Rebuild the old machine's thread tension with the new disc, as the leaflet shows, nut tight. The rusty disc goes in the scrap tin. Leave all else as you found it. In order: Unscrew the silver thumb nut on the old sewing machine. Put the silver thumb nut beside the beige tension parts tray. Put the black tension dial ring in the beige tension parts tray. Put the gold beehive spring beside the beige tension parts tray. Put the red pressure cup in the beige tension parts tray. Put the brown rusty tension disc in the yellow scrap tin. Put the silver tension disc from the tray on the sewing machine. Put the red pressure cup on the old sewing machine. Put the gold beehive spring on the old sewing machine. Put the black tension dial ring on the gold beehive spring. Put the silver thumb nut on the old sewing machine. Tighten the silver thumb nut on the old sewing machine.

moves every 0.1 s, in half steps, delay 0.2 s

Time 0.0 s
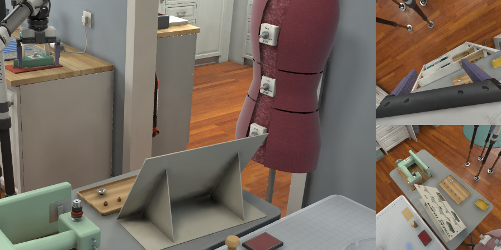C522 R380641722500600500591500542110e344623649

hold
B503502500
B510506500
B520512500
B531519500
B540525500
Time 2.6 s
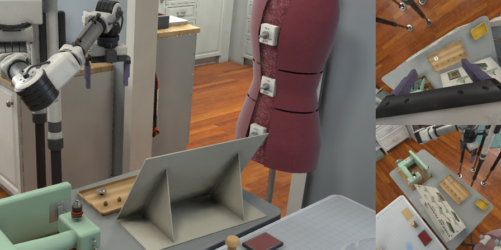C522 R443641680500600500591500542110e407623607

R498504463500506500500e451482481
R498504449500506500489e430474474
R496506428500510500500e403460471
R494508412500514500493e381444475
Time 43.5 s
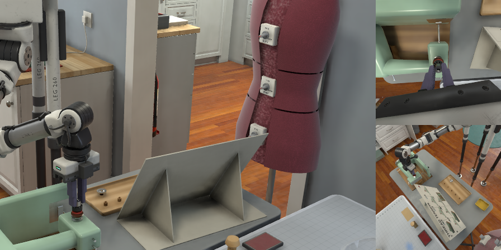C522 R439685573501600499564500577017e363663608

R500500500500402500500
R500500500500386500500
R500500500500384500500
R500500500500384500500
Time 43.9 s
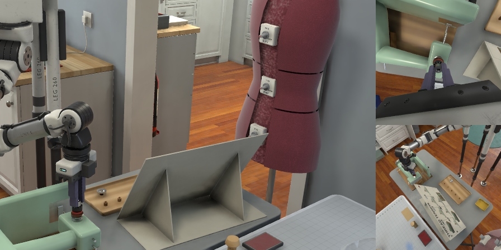C522 R439685573501600500520500598017e361659606

R500500500500384500500
R500500500500384500500
R500500500498382501500
R500500500498382501500
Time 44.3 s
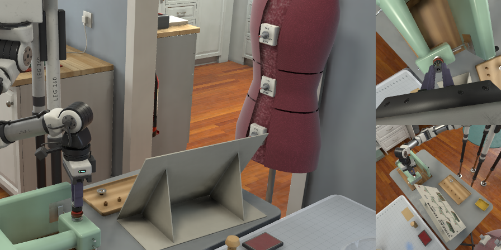C522 R439685573501600501441500581017e359654604

R500500500500384500500
R500500500500384500500
R500500500500384500500
R500500500500384500500
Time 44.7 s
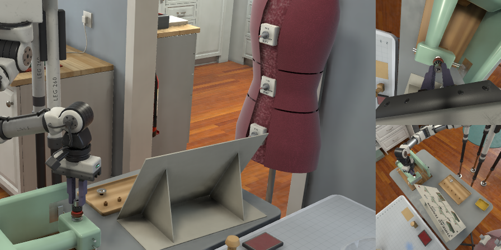C522 R439685573500600501401500510017e357650603

R500500500500384500500
R500500500500400500500
R500500500500444500500
R500500500500482500500
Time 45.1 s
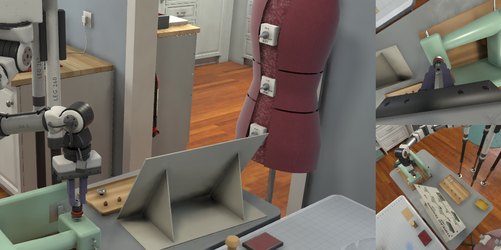C522 R439685573499600501425500434017e356646602

hold
hold
R500498500500500500500e497486497
R500496500e495486497
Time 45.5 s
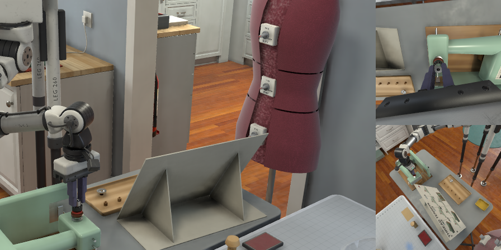C522 R439685573499600500437500423017e356646602

Re498492499
hold
hold
R500500500500500500511
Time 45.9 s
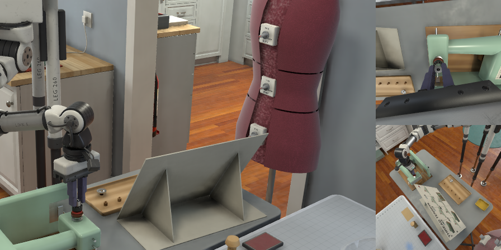C522 R439685573499600500437500423017e355644601

hold
hold
hold
hold
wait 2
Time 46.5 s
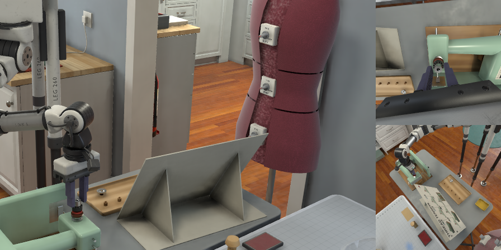C522 R439685573499600500437500423028e355644601

hold
R500500500500526500500
R500500500500574500500
R500500500500610500500
R501500502500624500500
R500500500500626500500
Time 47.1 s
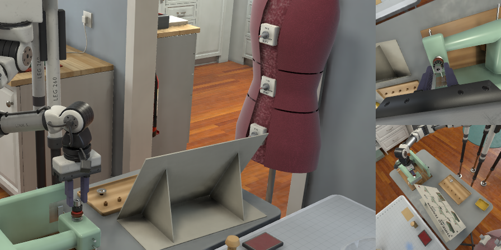C522 R439685573500600501409500458028e356647602

R500500500500624500500
R500500500500624500500
R502500499500624500500
R502502499500624500500
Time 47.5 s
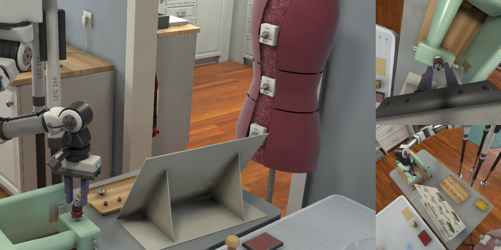C522 R439685573501600501411500545028e358654604

R500502500502626501500
R500500500502626499500
R500500500500624500500
R500500500501624502500
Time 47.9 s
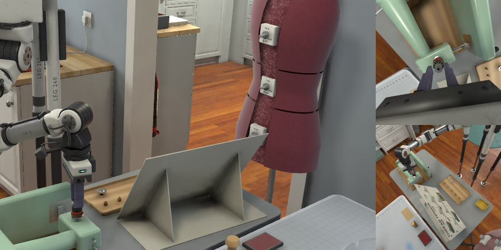C522 R439685573501600501480500598028e362661607

R501500502501624502500
R500500500500598500500
R500500500500550500500
R500500500500514500500
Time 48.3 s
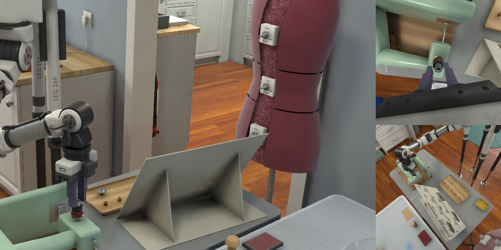C522 R439685573501600500558500581028e364663607

hold
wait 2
R500500500500500500497
hold
hold
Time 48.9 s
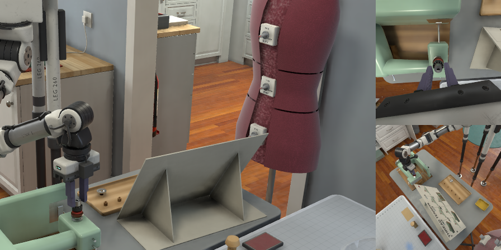C522 R439685573501600500563500577028e363663607

R500500500500500500497
hold
R500500500500500500497
hold
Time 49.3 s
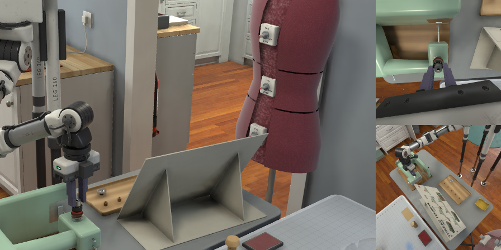C522 R439685573501600500564500577022e363663607

R500500500500500500497
hold
R500500500500500500497
hold
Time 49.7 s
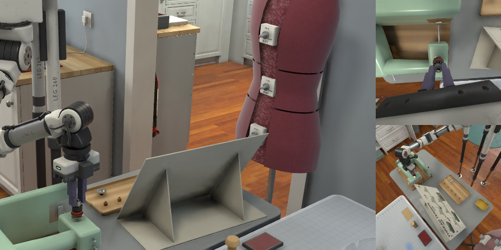C522 R439685573501600500564500577017e363663607

R500500500500500500497
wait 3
R500500500500500500497
hold
hold
R500500500500474500500
R501500502500430500500
R501500502500398500500
R501500502500386500500
R500500500500382500500
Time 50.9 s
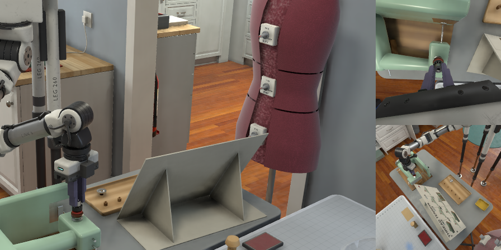C522 R439685573501600500536500593017e362660606

R500500500500382500500
R500500500500384500500
R500500500500384500500
R500500500500384500500
